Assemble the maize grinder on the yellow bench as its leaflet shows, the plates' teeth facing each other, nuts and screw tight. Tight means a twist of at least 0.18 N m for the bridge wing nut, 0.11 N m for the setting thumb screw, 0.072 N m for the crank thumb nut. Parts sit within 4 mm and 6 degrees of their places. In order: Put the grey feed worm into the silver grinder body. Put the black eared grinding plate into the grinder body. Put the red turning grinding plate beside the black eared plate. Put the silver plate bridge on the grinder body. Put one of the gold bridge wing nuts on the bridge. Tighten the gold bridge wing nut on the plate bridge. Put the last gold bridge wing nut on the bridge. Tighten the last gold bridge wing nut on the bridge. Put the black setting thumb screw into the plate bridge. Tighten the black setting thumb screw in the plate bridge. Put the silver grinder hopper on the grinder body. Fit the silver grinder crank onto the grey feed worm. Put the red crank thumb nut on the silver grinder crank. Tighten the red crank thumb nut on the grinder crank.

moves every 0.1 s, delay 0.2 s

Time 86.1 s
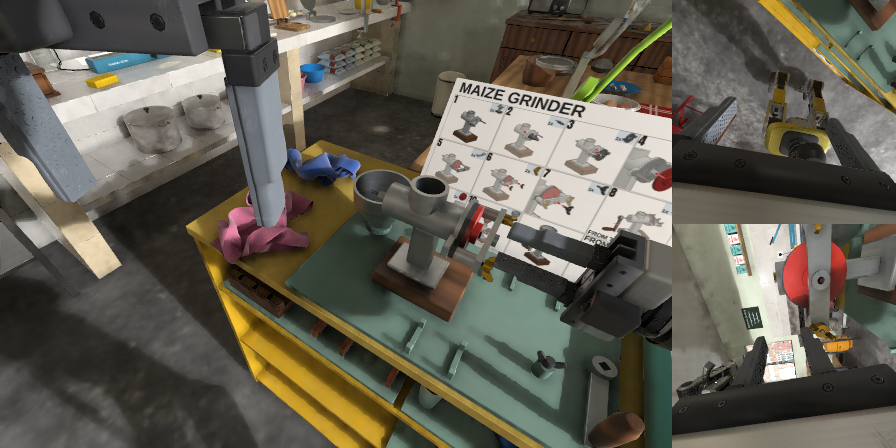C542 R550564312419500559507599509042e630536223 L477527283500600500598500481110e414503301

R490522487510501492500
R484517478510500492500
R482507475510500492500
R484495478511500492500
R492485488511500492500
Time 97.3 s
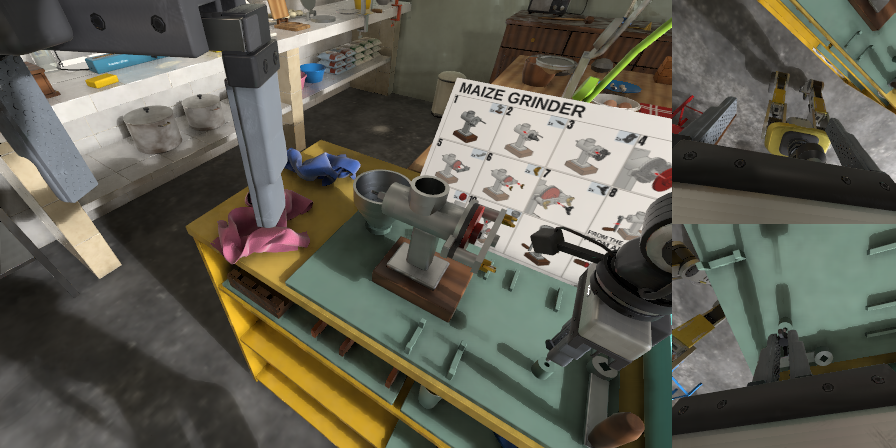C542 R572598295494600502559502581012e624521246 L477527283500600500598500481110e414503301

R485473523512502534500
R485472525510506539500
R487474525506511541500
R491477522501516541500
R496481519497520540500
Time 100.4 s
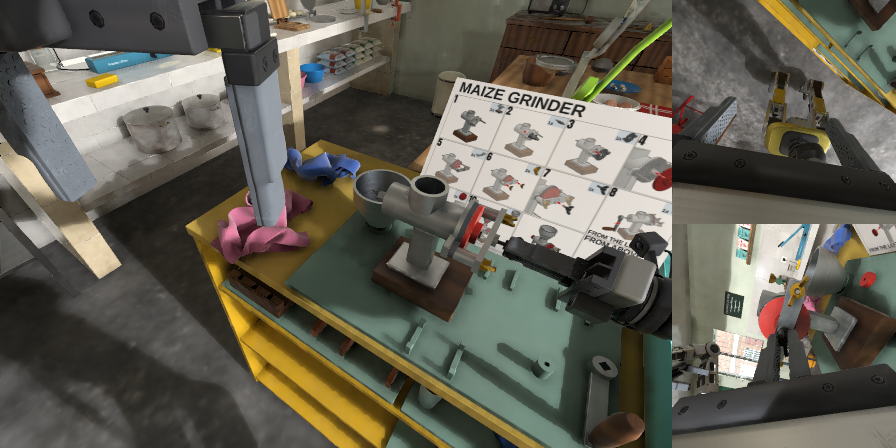C542 R558576321419500559529587540011e628541230 L477527283500600500598500481110e414503301

R498499501466500525500
R498499501458500530500
R498499501456500532500
R498499501455500532500e500493505
R498499501458499530500
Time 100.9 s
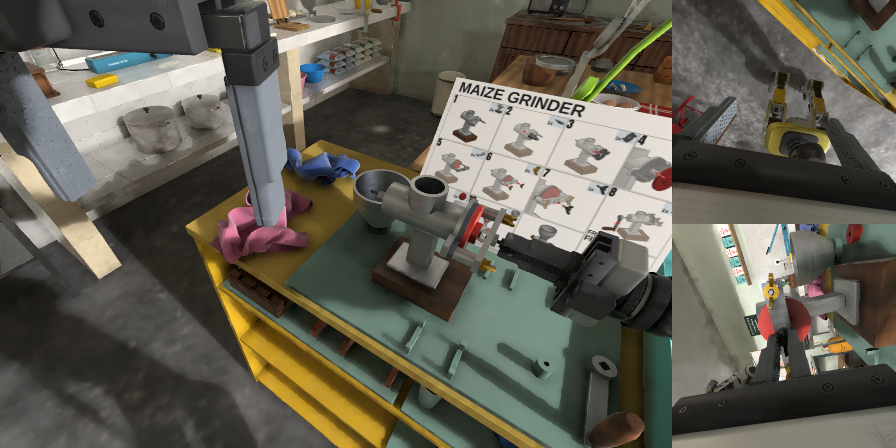C542 R557576322420500559495600493011e628541232 L477527283500600500598500481110e414503301

R498499501474500519500
R498499501490500507531
R499499501
R501500501
R505500498
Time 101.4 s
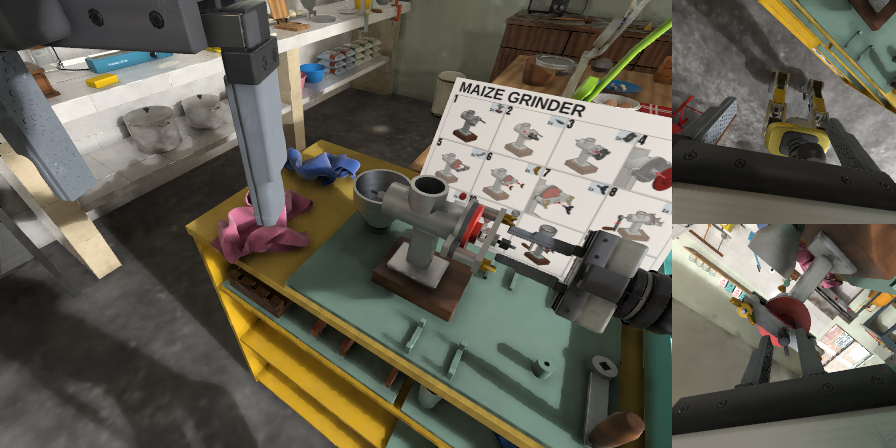C542 R557575322419501559463578449042e628538233 L477527283500600500598500481110e414503301

R508498497
R508495499
R506494502
R502496503
hold
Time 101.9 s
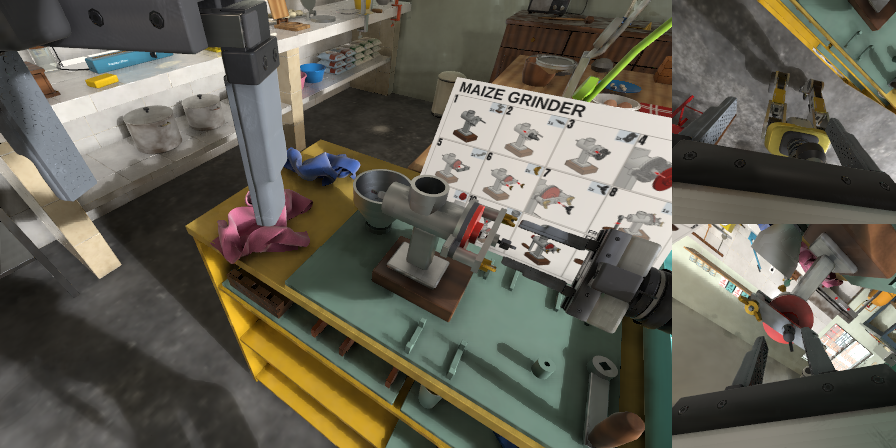C542 R560574322419501559463578449042e628537232 L477527283500600500598500481110e414503301

hold
hold
R496491494505499498500
R492482490510499494500
R496480496511500492500
R503484506511500492500
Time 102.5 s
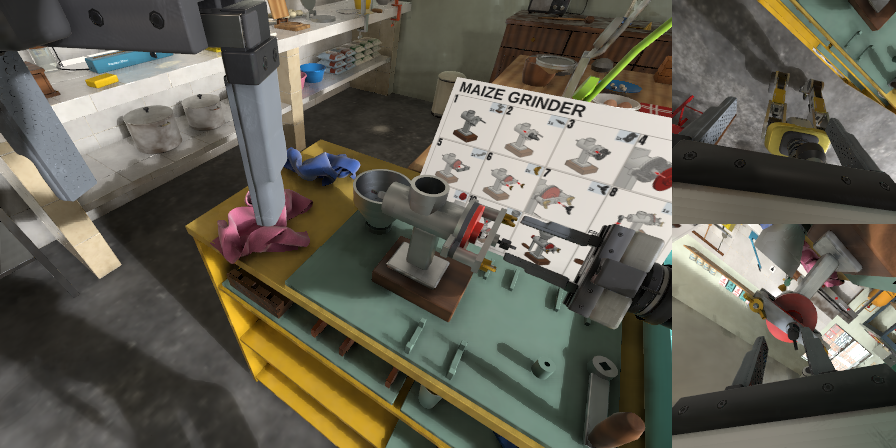C542 R560572321419500559464579451042e628537231 L477527283500600500598500481110e414503300

R510492515511500493500e499497508
R513503518511500493500e498499513
R511513514511500492500e497504514
R507519507511501492500e498506508
R498518496511501492500e499508501
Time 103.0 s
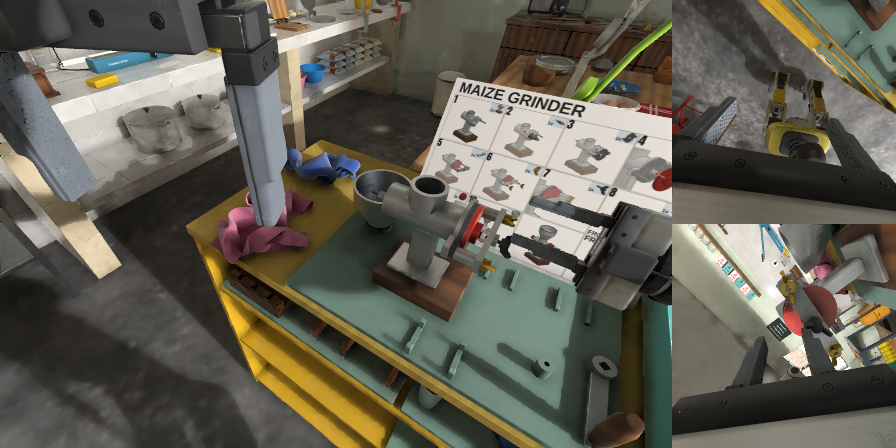C542 R561566325419500558477592468042e629535232 L477527283500600500598500481110e414503301

R491515487511500492500
R485506479511500492500
R484496477511500492500
R486486481510500492500
R492481490510500492500
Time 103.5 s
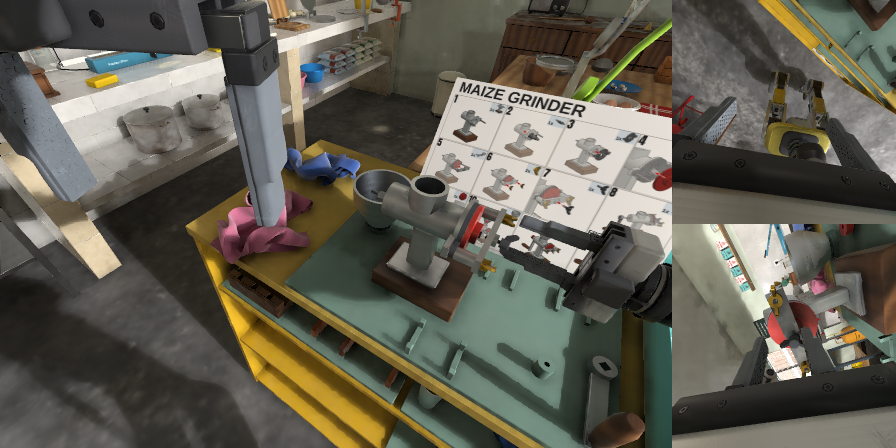C542 R560573322419500559491599488042e628538231 L477527283500600500598500481110e414503300

R501482503511499493500
R509485512512499493500
R513495518511500492500
R514503519511501492500
R508514511511500492500
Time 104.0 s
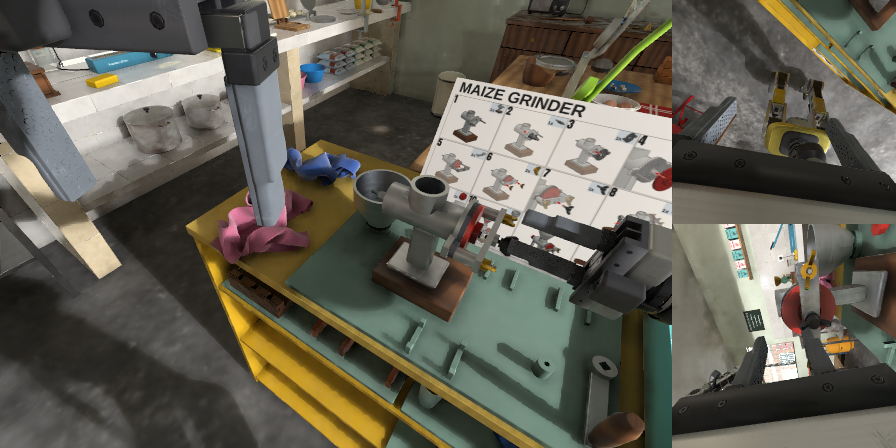C542 R557566318419500558504600506043e629537227 L477527283500600500598500481110e414503301

R501520502511500493500
R493520491511501493500
R486517482510501492500
R483508477510500492500
R485498478510500492500
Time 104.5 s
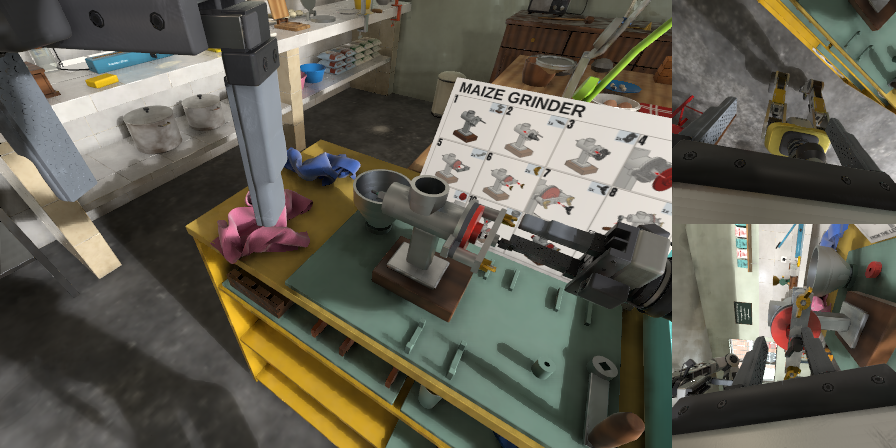C542 R561571323419499558518595526042e628540230 L477527283500600500598500481110e414503301

R492487488511500492500
R498481497511499492500
R505480508511499492500
R510486515511500492500
R512495517512500493500e499498511
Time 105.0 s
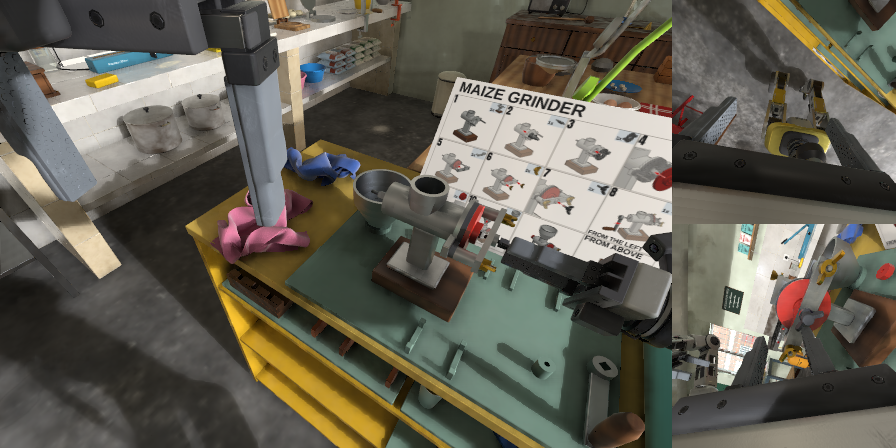C542 R554570315419500559533583546043e629539224 L477527283500600500598500481110e414503300

R510507514511500493500
R505518506511501492500
R499526497511501492500
R493525488511500492500
R488520482510500492500
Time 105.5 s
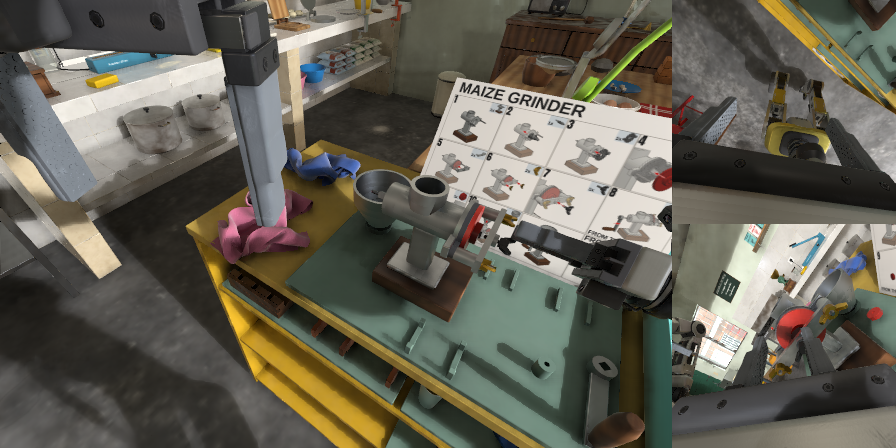C542 R559570321419499558544566561042e629540228 L477527283500600500598500481110e414503301

R487507482510500492500
R489494486511500492500
R494483493511500492500
R500477501511500493500
R506480509511500493500
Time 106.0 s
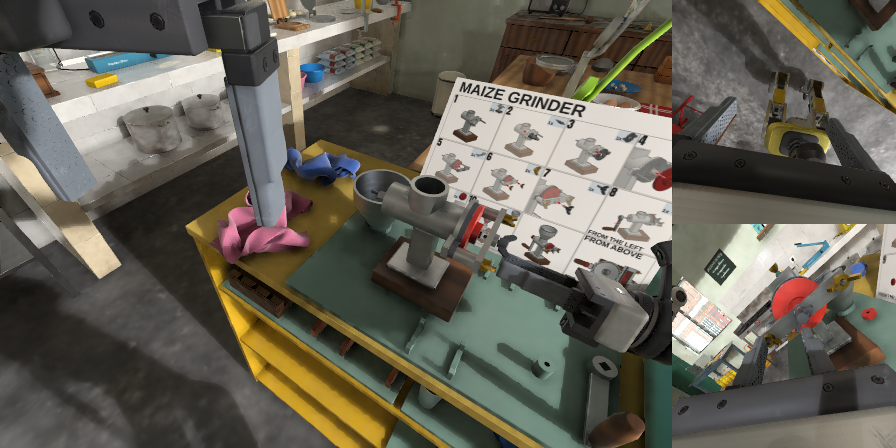C542 R554576314419500559552545572043e628543225 L477527283500600500598500481110e414503300

R509486514512499493500
R510505514511500492500
R508516512511500492500
R503526505511501492500
R500527500510501493500
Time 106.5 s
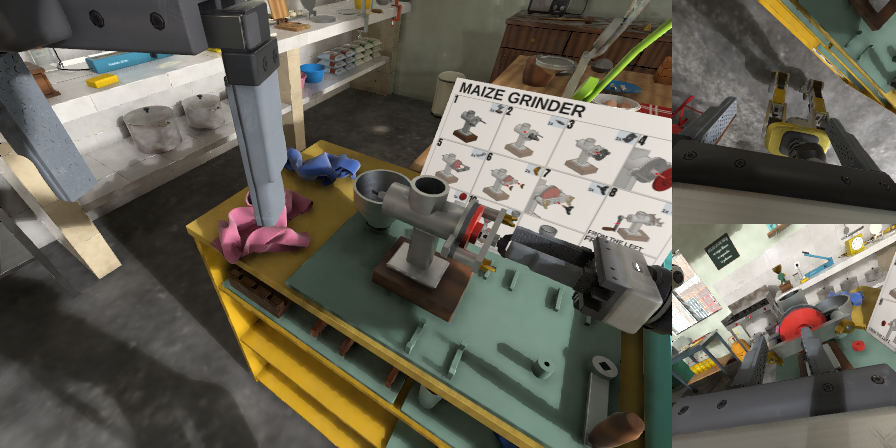C542 R556570318419499558557522579042e629541225 L477527283500600500598500481110e414503301

R501513503505500495500
R503496510501500498500
R500491511
R496497508e499498508
R496499504
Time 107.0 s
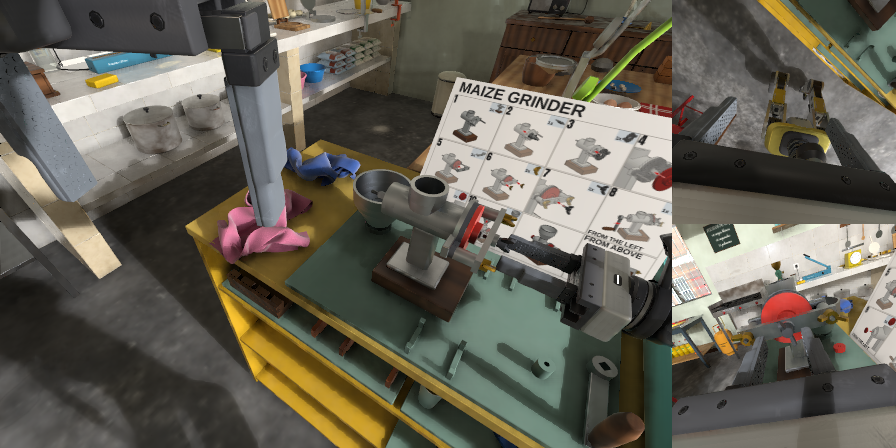C542 R558577321419499558558505581042e627545229 L477527283500600500598500481110e414503300

hold
hold
hold
R500500500500500500496
R501500500497500502500
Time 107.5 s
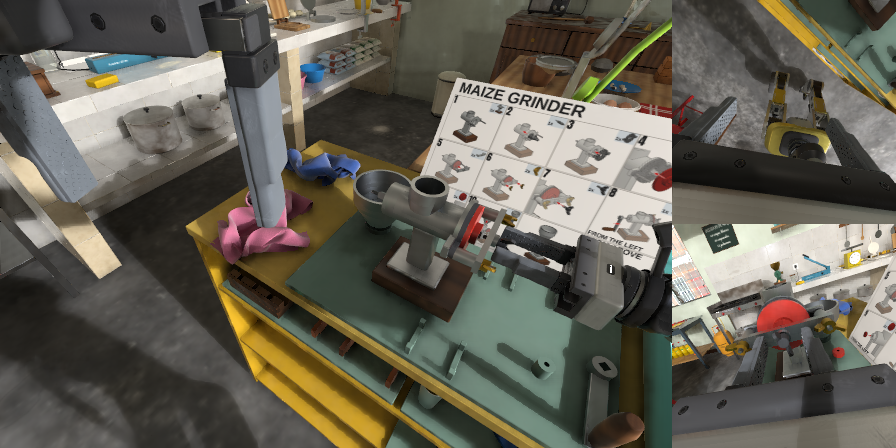C542 R556576323419500559558505581042e627545231 L477527283500600500598500481110e414503301

R501500499482500512496
R501500499466500524500
R500500500458500530496
R499500500456500532500
R499499500455500532496e501491504
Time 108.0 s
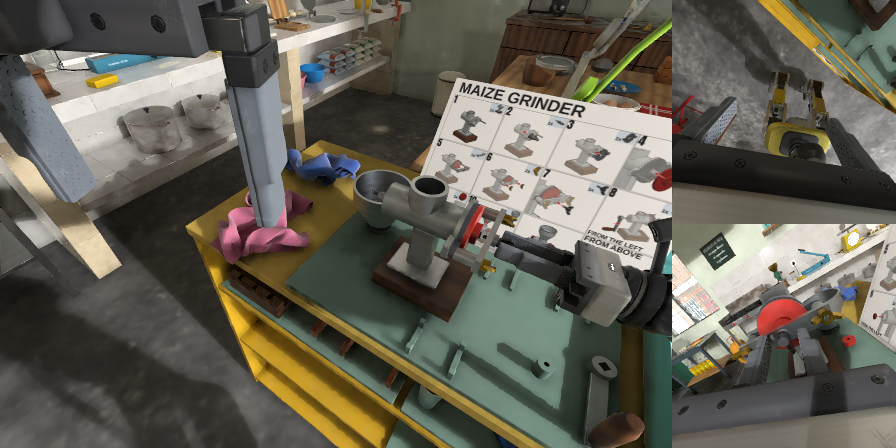C542 R557576323419500559555536576034e627544231 L477527283500600500598500481110e414503301

R500499501456500532500
R500498501456500532496
R500499500459500529500
R500500499474500518496
R500500499490500507500
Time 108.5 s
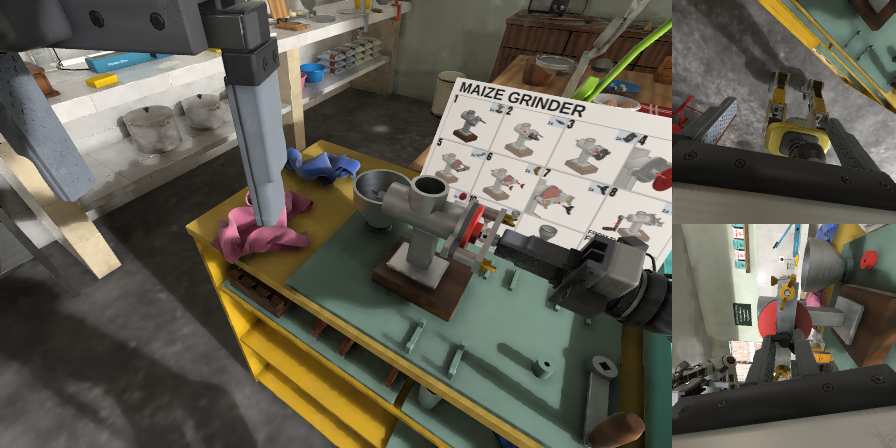C542 R557575323419499559517596524023e628541233 L477527283500600500598500481110e414503300

R500500499498500502496
hold
R500500500500499500496
hold
R501500500500500500496
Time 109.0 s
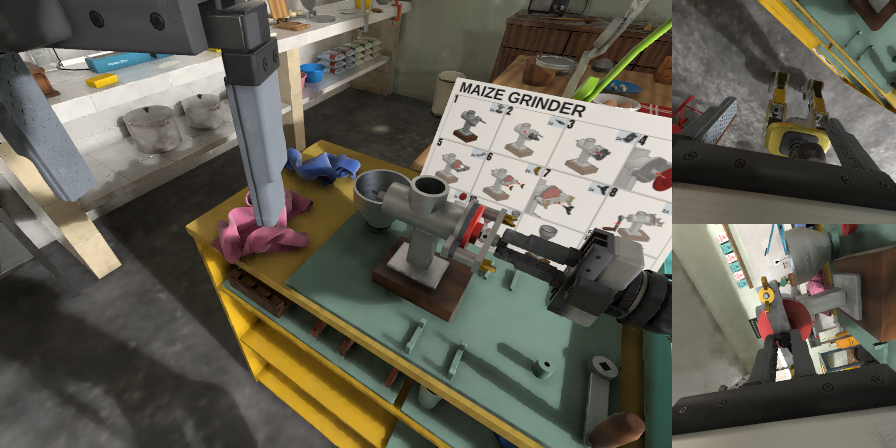C542 R557576323419500559495600493018e628540233 L477527283500600500598500481110e414503300

hold
R500500500499500501505
R500500500499500501515
R500500500498500501514
hold
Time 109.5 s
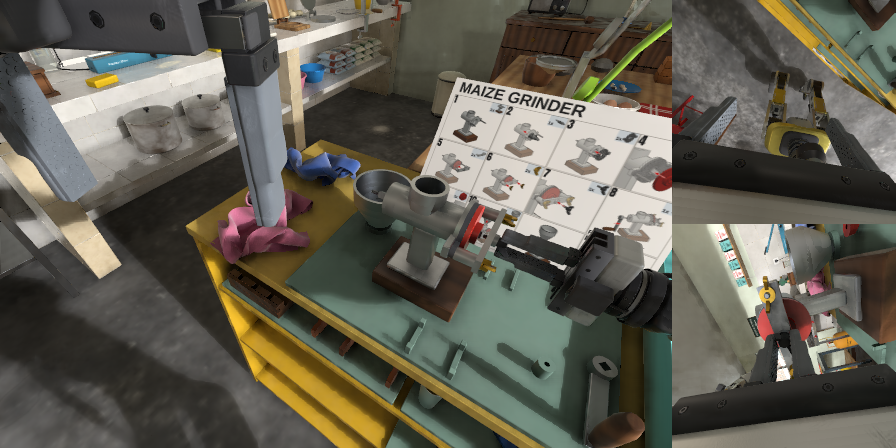C542 R557576323419500558496600494017e628540234 L477527283500600500598500481110e414503301

hold
hold
hold
R510500492
R519500486501500500503
R518500487502500497500
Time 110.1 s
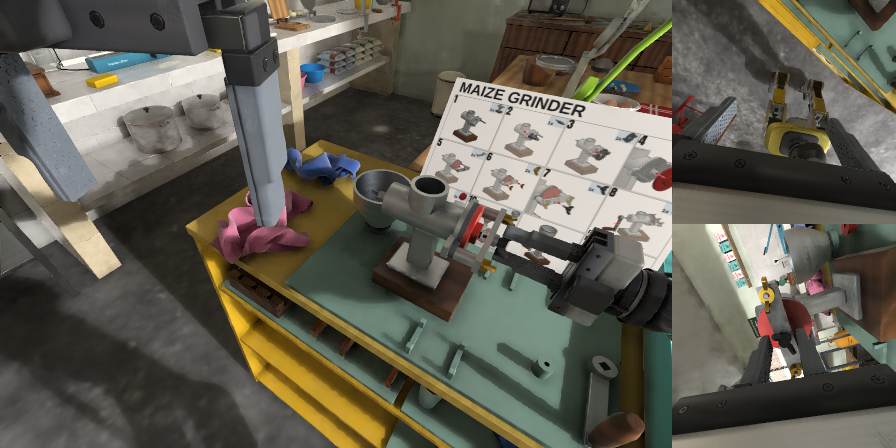C542 R557576323419500558495600493031e628540233 L477527283500600500598500481110e414503301

R512500493504500493496
R508497500507499487500
R507494504511498480495
R507489510515496472500
R508485515519494465500e501482504
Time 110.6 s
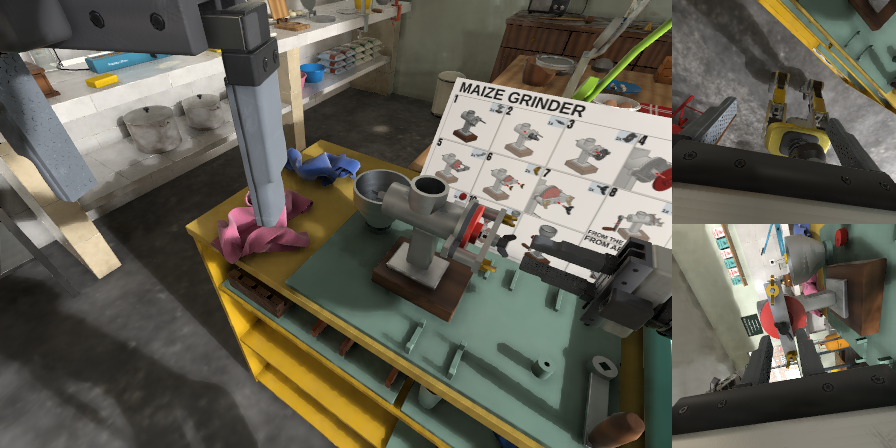C542 R564576318419504558502600497030e629537226 L477527283500600500598500481110e414503300

R506482520521491462500e499478512 Le500499499
R504482523520487461500
R501484524519484461500
R498486525519482461500
R493489526518479462500
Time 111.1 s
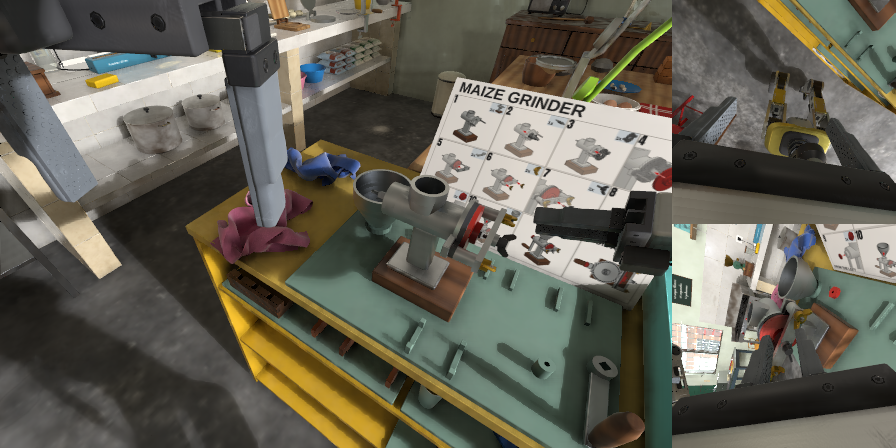C542 R567567327424536554559573535029e629527230 L477527283500600500598500481110e414503300

R490490527516476463500
R486493527514473465500e475471544
R482496527513471466500e469472545
R477500526511468467500
R472504526509466469500
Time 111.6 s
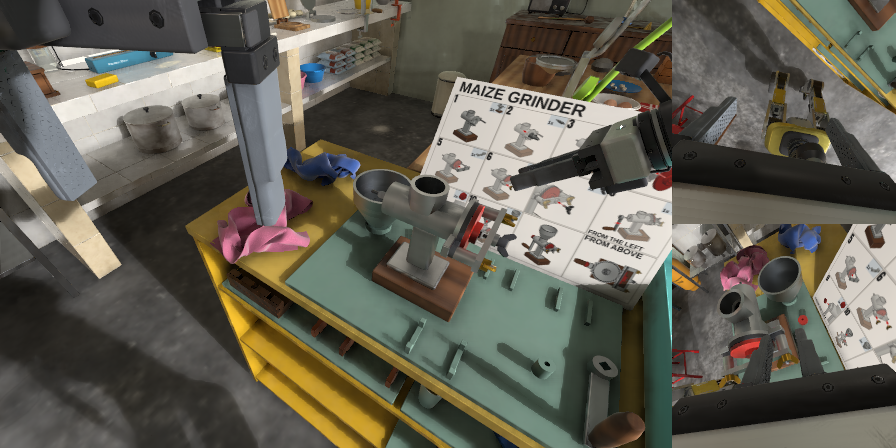C542 R563561341441569542564508577029e620513250 L477527283500600500598500481110e414503300

R468511526507465471500
R465516526505464472500
R463522523502462474500
R463527520500461476500
R469529514498464479500
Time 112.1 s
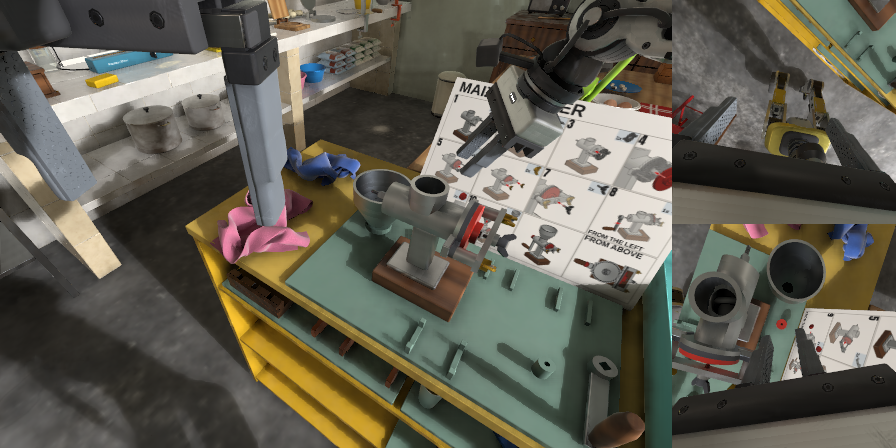C542 R548565355466591524499474597029e596507276 L477527283500600500598500481110e414503300

R478527509497468483500
R488522505497475487500
R495517502497481491500
R499509501499490495500
R500503500500497499500
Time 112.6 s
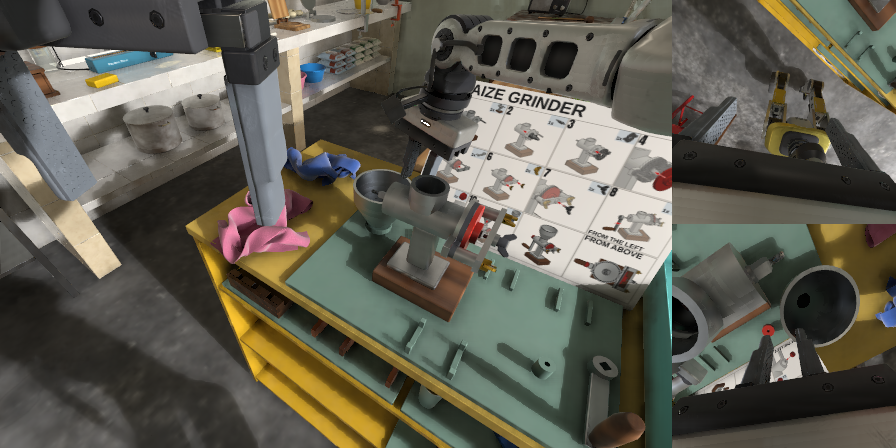C542 R535578361489599507439488578029e565518291 L477527283500600500598500481110e414503300

hold
hold
R498509501
R497518502
R497520501501500499500
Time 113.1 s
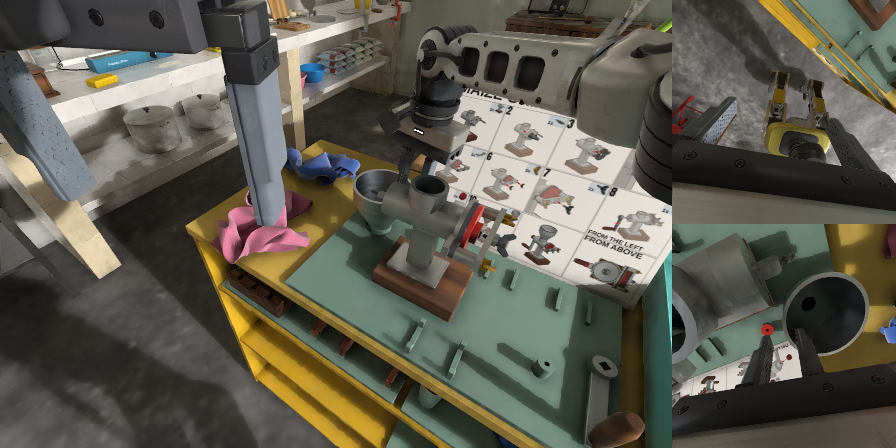C542 R534581361495600504429493570029e562520292 L477527283500600500598500481110e414503300

R499516501
R499514500
R499513501
R499508501
hold
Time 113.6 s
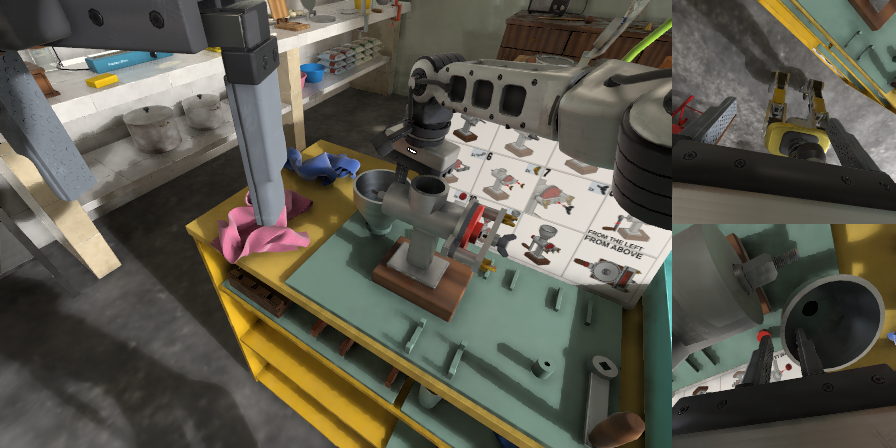C542 R533590362496600505429493570029e560525292 L477527283500600500598500481110e414503300

hold
R500500500500500500472
hold
hold
R499500499
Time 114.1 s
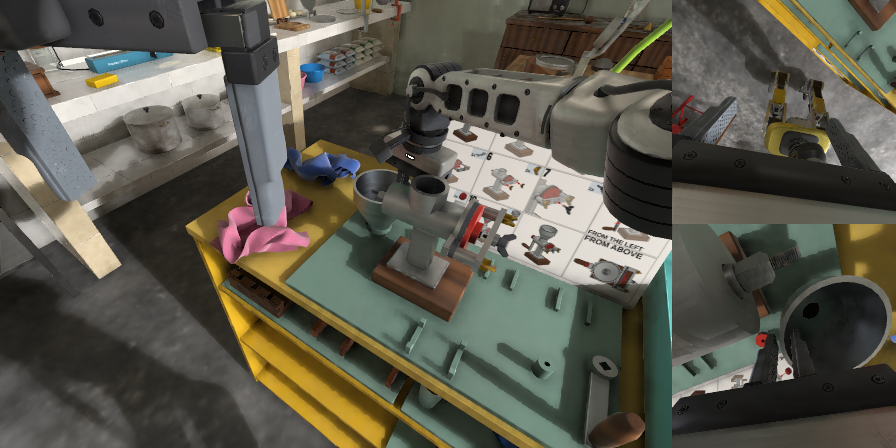C542 R533592362496600505429493570004e560526293 L477527283500600500598500481110e414503300

hold
hold
R499491499
R500481499
R501474500500501501500
R504473500
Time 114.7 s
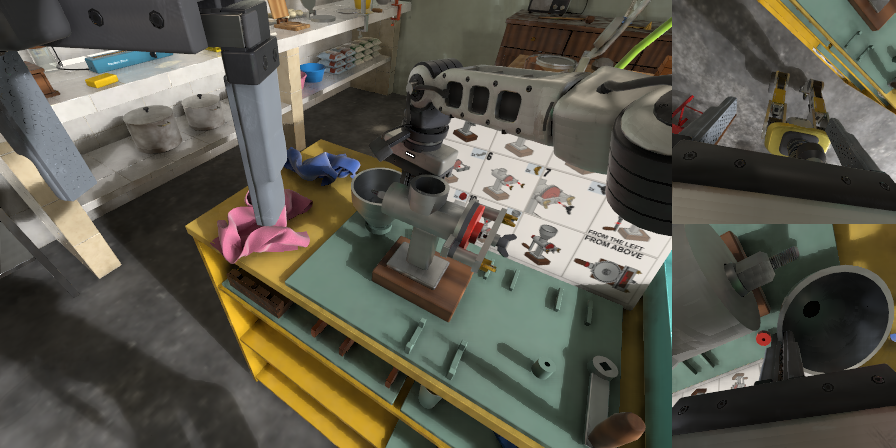C542 R533590362496600505429494570002e560525292 L477527283500600500598500481110e414503300

R508475501502502502500e511481497
R513478501504503503500
R524479500506504504500
R535478497508505505500
R548480493509506506500
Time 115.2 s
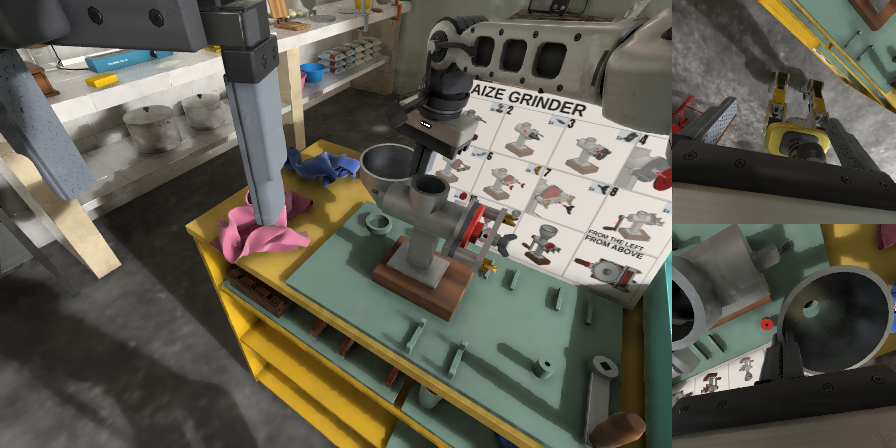C542 R536578362494600507431491572002e565517291 L477527283500600500598500481110e414503300

R556483489510507507500
R560487483509507508500
R560490477507507507500
R558493473504507505500e548496458
R555494469503507504500e541498457
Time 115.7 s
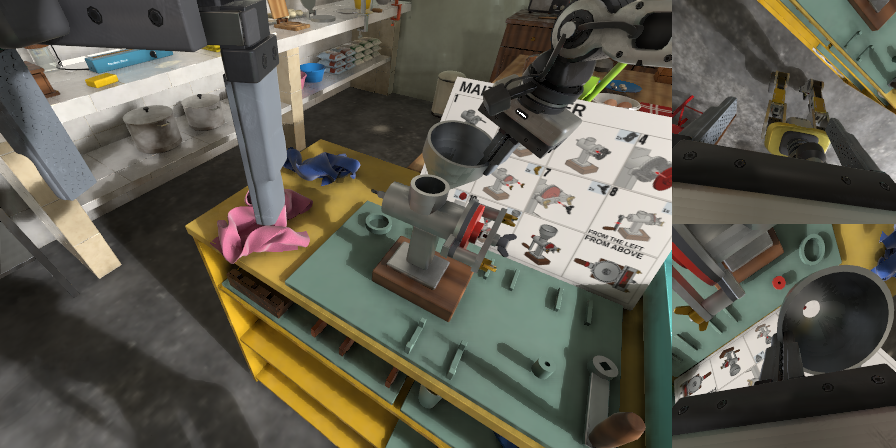C542 R565569356484595526443470577002e595508277 L477527283500600500598500481110e414503300

R552495463501507503500e537501454
R551496457499507502500e533503452
R548494452496507500500
R544493448494507499500
R540492445492508498500e521515454
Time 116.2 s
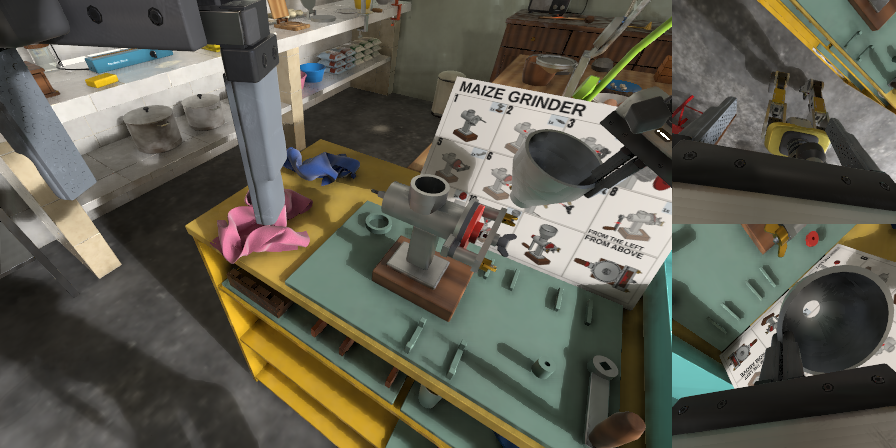C542 R594566336483594530455466583002e617508253 L477527283500600500598500481110e414503300

R537490442491508496500
R532490441489508495500
R525491443488508494500
R517492453489509495500
R510493466492508496500
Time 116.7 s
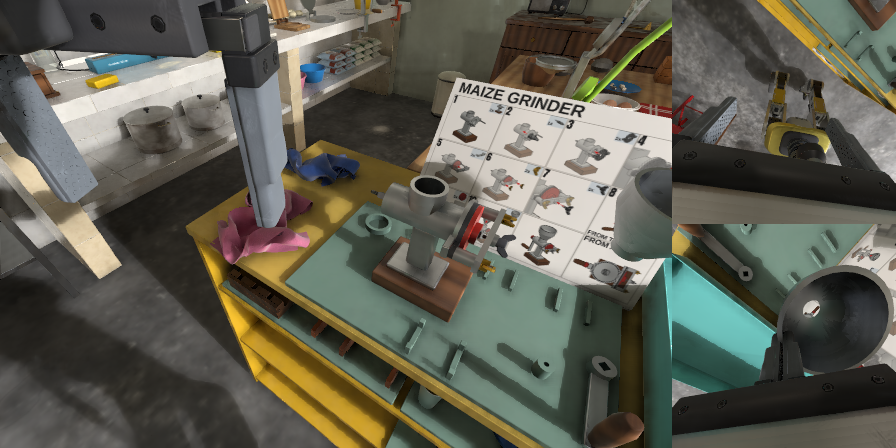C542 R611563309491598518465480592002e627515228 L477527283500600500598500481110e414503300

R505495482495505497500
R502497494
hold
hold
R500499500501500500500
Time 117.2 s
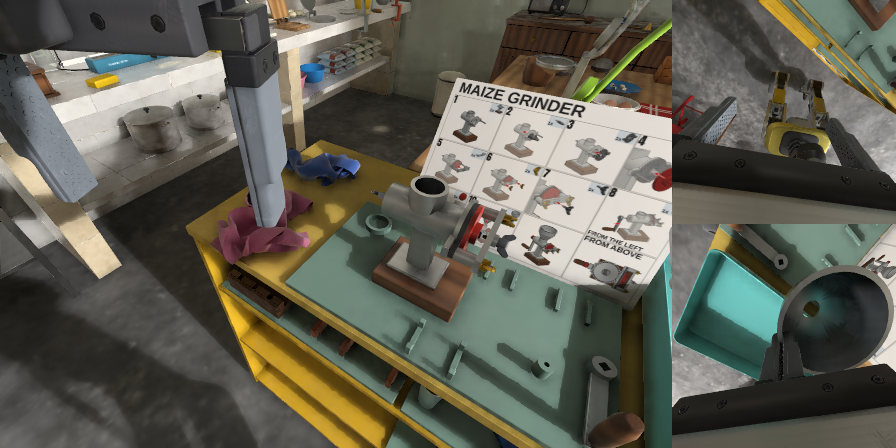C542 R617560294499600506475494597002e629518220 L477527283500600500598500481110e414503300

B500500492
B500500477
B500500460
R501499499 B500500447
R501499499 L501500500 B500500437
B500500431
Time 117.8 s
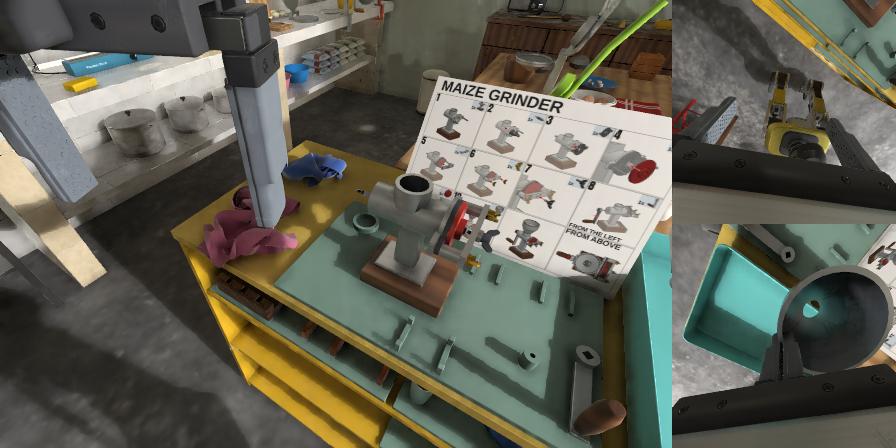C542 R617560294499600506475494597002e629519220 L477527283500600500598500481110e414503300

B501500430
R500499499 B501500432
B500500439
B500500449
R499498501 B500500463
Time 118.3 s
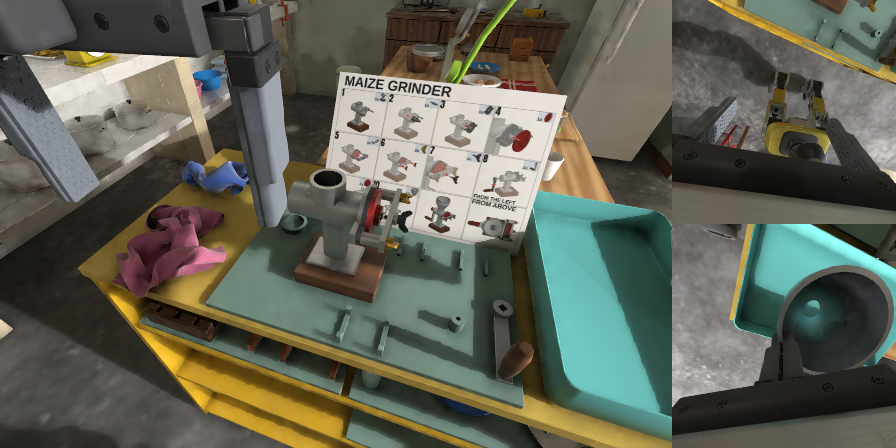C542 R617561293499600506475494597002e629519220 L477527283500600500598500481110e414503300

L499500500 B500500479
hold
R499499501
hold
hold
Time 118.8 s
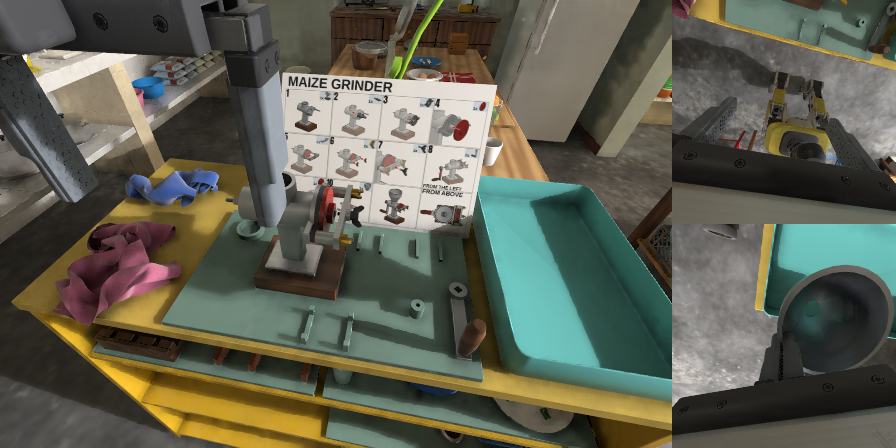C542 R617560294499600506475494597002e629519220 L477527283500600500598500481110e414503300

hold
L506506507499493497492e495500497
L512512516498485494474e490500494
L519518524496476492500e490498493
L526523529494470492482e496502499
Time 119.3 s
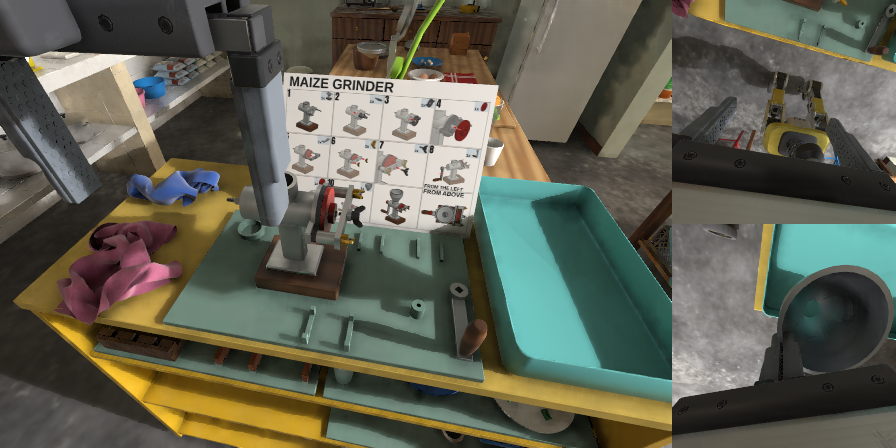C542 R617560294499600506475494597002e629518221 L478528284502600499599498485102e413503300

L532530532493463492500e505510507
L537536534491458493481e513513512
L540538532490456496500e519511514
L541538528490455498493e526509515
L542538523490455500500e530508515
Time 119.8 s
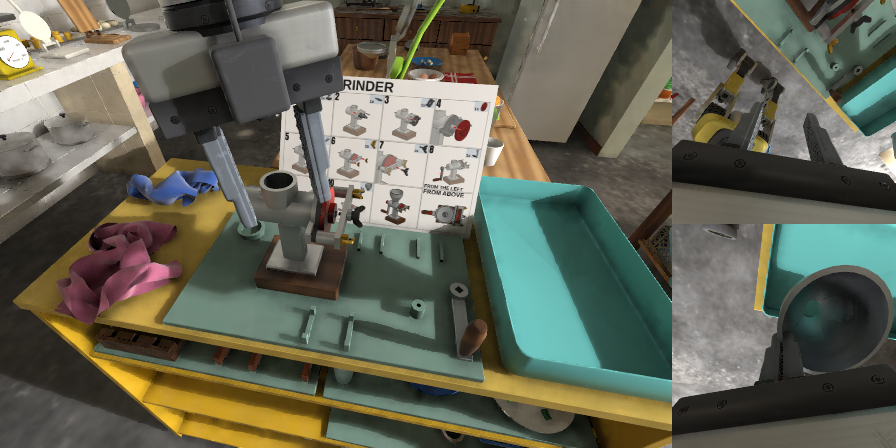C542 R617560294499600506475494597002e629518220 L493542299517598493589488544047e413506301

L541538520490455501500e534507514
L540538518490455503500
L540538517491454504500
L540538514492454505500
L539537512493455506500
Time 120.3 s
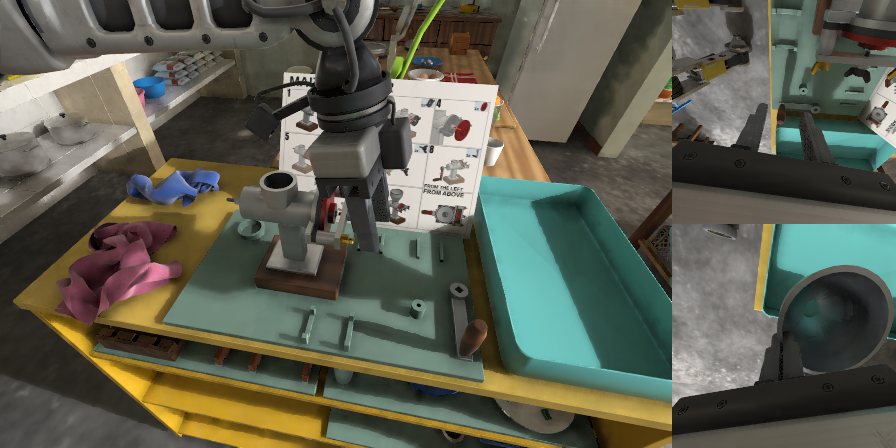C542 R617560294499600506475494597002e629518221 L514562312522597491528503596040e430510309

L539536510494455507500
L539537507495454508500
L537536505496454508500
L536535503498455508500
L532533501499459508500
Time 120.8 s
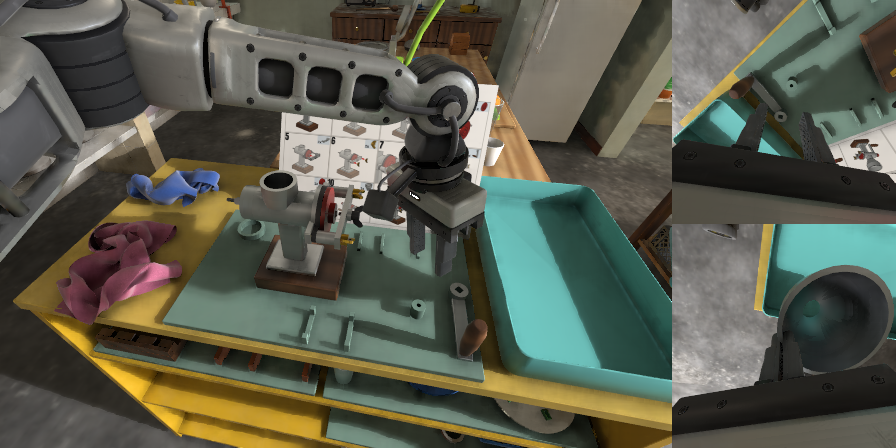C542 R617560294499600506475494597002e629518221 L535582318515599495446513583040e456515311

L528531498500464508500
L521526497501472507500
L515519496502480505500
L508510498501489502500
L503504499
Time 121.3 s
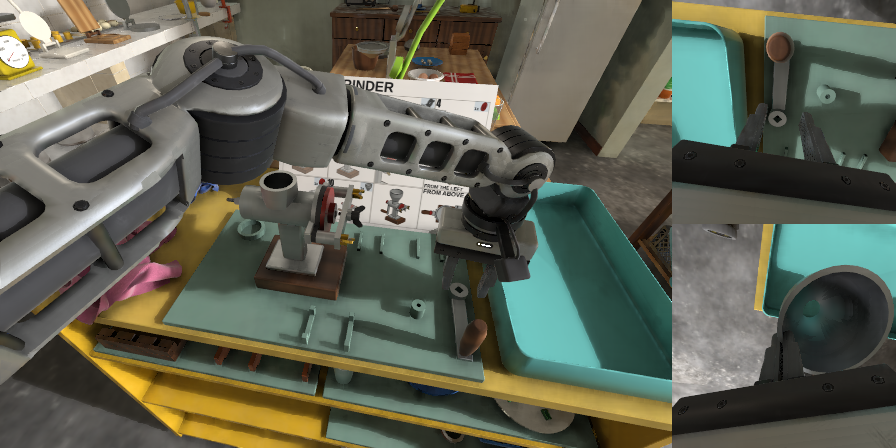C542 R617560294499600506475494597002e629518221 L549598319503600499406503533040e481524304

hold
hold
L499509501
L499519502
L499521502
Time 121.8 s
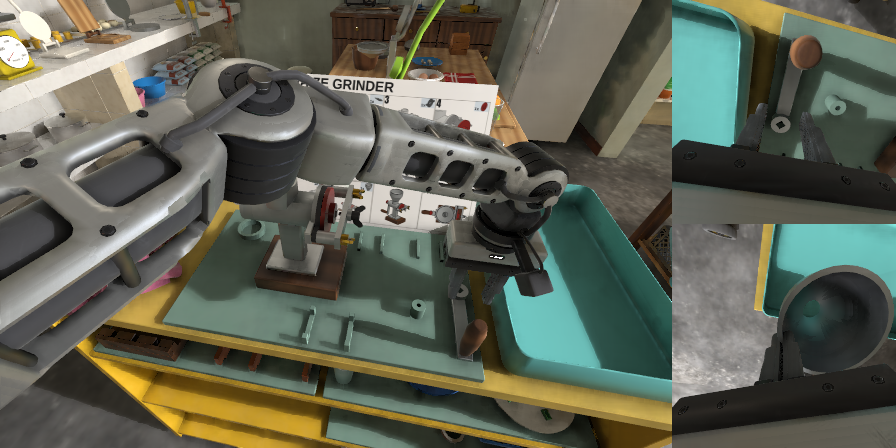C542 R617560294499600506475494597002e629518221 L552602318500600500402500520040e484526303

L499517501
L499514500
L499513500
L500508500
hold
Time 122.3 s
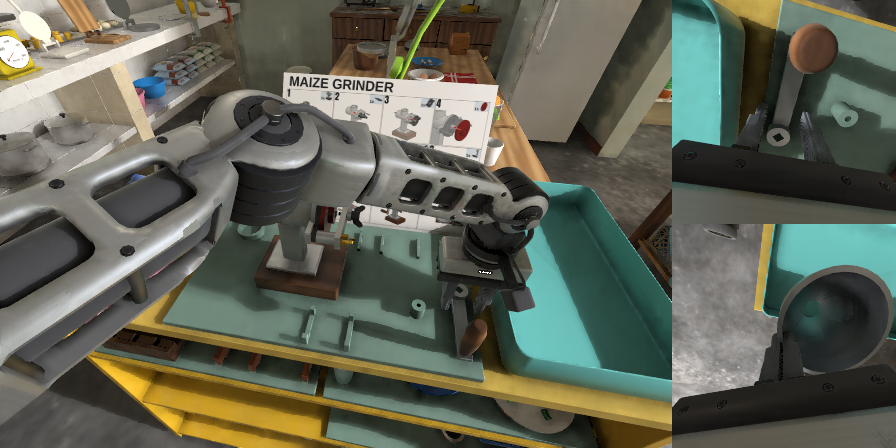C542 R617560294499600506475494597002e629518221 L552611319500600500402500520040e485532302

hold
L500500500500500501460
hold
hold
hold
